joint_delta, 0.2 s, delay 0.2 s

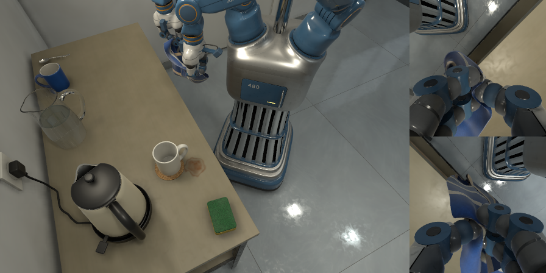R joints 34 -10 -2 137 -21 49 -111, 214 -355 999, -7 7 -99, 0 100 7, 0, tips 0 -7 111, 16 8 114, -16 9 114. L joints -31 56 32 86 -41 68 -101, 352 -215 1001, 0 0 -100, 100 1 0, 0, tips 0 8 111, 17 -7 114, -16 -7 114. Torso joints 167. Camera 951 52 1584, -51 -22 -83, -33 94 -4

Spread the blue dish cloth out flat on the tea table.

R500500500500500500500501t500504497i499495497m501496497 L500500500500500500500501t500494496i498505497m501505497
